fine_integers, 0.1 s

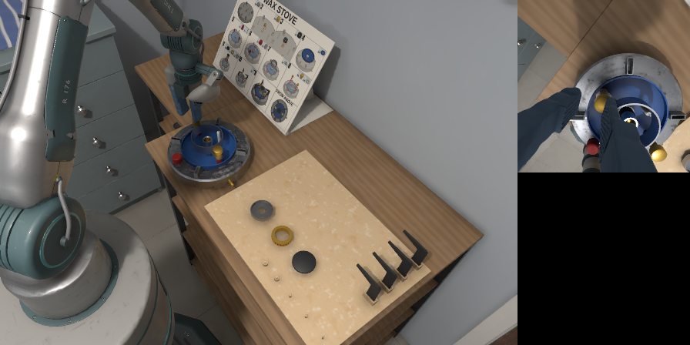R 503 250 118, 0 0 -100, 27 -96 0, 31. Camera 70 -460 893, 43 45 -78, 72 -69 -1
50294,24958,11845,31106,4358,-71,3079

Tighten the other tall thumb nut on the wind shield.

50269,24917,11850,31103,4356,-62,3079
